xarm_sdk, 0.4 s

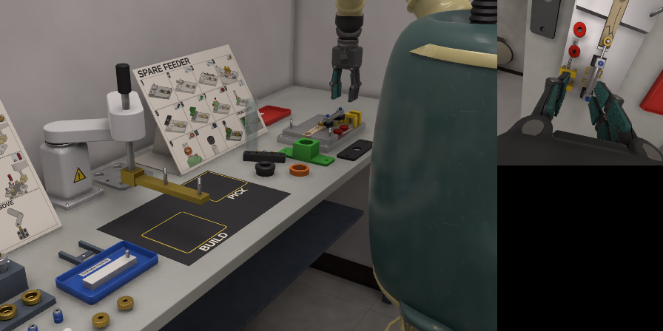R 551 -659 971, 0 0 -100, 100 -3 0, 45. Base. Camera -132 960 1449, 50 -78 -38, -84 -54 0
arm.set_servo_cartesian([551.1, -658.7, 970.7, 180.0, 0.0, 88.4])
arm.set_gripper_position(341)
base.move(0.0, 0.0, 0.0)

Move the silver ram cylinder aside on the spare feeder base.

arm.set_servo_cartesian([582.4, -654.5, 912.9, 180.2, -0.1, 88.4])
arm.set_gripper_position(245)
base.move(-0.1, 0.0, 0.0)
